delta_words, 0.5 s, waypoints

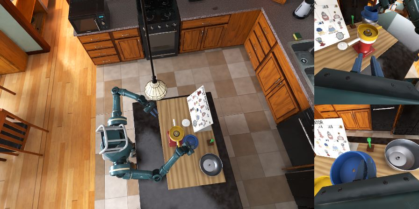R 224 1683 323, 66 67 35, 48 -1 -88, 6. L -119 1653 623, 62 56 -55, -66 0 -75, 24. Base. Camera 2900, -6 91 40, 100 7 0

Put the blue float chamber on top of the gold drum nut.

R left 84 up 10 away 73 ccw 7 close 6 L right 0 B500500500
